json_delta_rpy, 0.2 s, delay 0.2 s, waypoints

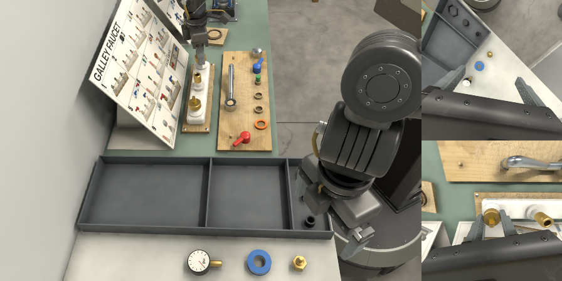R 536 -423 79, 0 0 -100, 26 96 0, 35. L 602 250 239, 0 0 -100, 0 100 0, 110. Camera 838 406 761, -22 -58 -78, -90 42 -7

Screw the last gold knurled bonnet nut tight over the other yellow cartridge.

{"right": {"position": {"x": 0.9, "y": 0.8, "z": 0.0}, "rotation": {"roll": 0.0, "pitch": -0.3, "yaw": 17.5}, "grip": 0.42}, "left": {"position": {"x": 0.1, "y": 0.9, "z": -0.2}, "rotation": {"roll": 0.0, "pitch": 0.0, "yaw": 0.4}}}
